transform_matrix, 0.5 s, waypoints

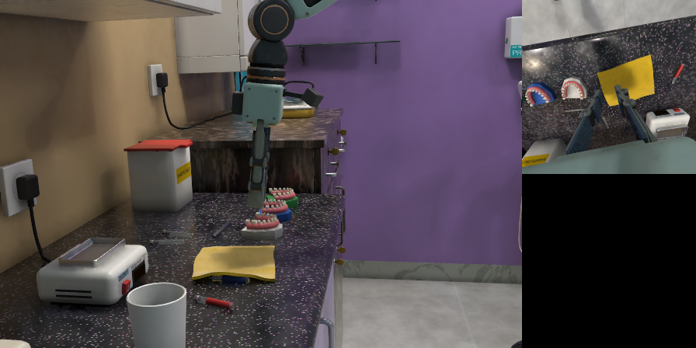R 639 257 111, 11 2 -99, -11 99 0, 29. Camera 440 1186 334, 20 -96 -20, -98 -19 -4
matrix: -0.988 -0.108 0.113 0.639 -0.107 0.994 0.016 0.257 -0.114 0.004 -0.994 0.111; gripper: 0.029

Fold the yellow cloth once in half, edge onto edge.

matrix: -0.979 -0.131 0.154 0.671 -0.129 0.991 0.027 0.250 -0.156 0.007 -0.988 0.053; gripper: 0.023
